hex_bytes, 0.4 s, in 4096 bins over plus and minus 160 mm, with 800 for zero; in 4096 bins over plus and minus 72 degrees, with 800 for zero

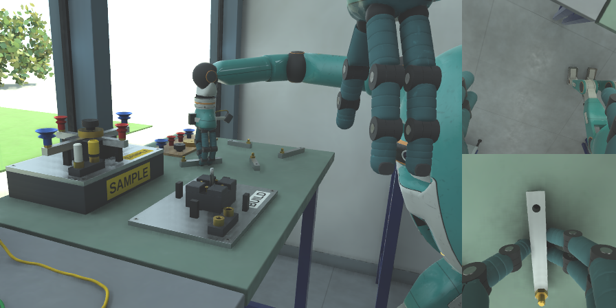R -68 312 1088, 0 100 -1, 43 -1 -90, 13, tips 0 -16 146, 12 14 147, -12 14 147. L 116 62 321, 0 100 0, 3 0 100, 126, tips 0 75 145, 12 -74 147, -12 -74 147. Base. Camera 1150, 1 26 96, 100 -3 0

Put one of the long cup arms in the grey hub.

8007FF7FC800800800FFF80098970D8006D17598006D3758800800800800800800000800800800800800800800800800800800800
